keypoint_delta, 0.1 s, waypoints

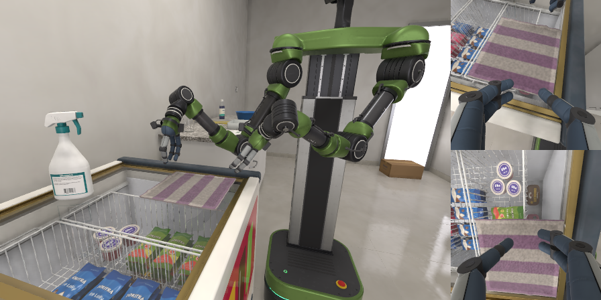R -205 230 749, -10 99 -7, 21 9 97, 39, tips 0 -29 146, 12 27 147, -12 28 147. L 40 235 694, -62 78 5, 10 2 99, 40, tips 0 29 145, 12 -28 147, -12 -28 147. Camera 1163, 0 25 97, 100 -1 0

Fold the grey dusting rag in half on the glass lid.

R495494445499505518505495526t500499500i500501500m500501500 L464502459495496503497496493t500500500i500500500m500500500
